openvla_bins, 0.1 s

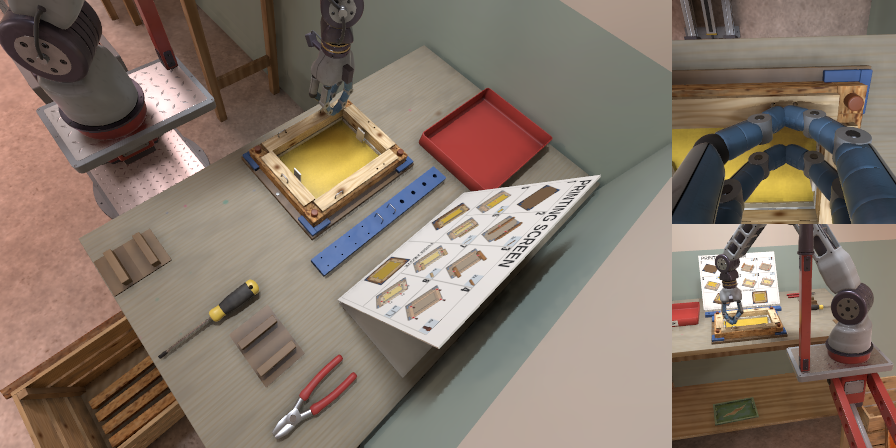R -16 -289 800, -10 43 90, 75 -56 35, 0, tips 18 -4 145, 18 5 146, -18 6 146, -18 -3 146. Base. Camera 1505, 10 -43 -90

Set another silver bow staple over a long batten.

130 131 124 127 131 134 0 128 115 136 128 144 140 128 143 140 128 112 140 128 128 128
